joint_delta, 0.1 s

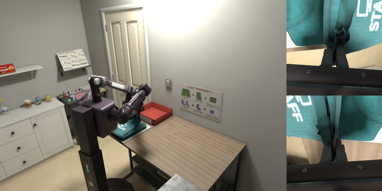R joints 118 13 -129 85 -63 49 81, 470 -73 160, -34 7 -94, 92 -20 -34, 6. L joints 119 2 -142 73 -66 58 -133, 509 110 159, -34 7 -94, -91 20 35, 7. Torso joints 708. Base. Camera -857 -1114 1100, 75 54 -39, 56 -83 -7

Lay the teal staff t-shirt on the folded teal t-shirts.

R479484483463508503483499 L462482498444480497470498 T499 B500500500
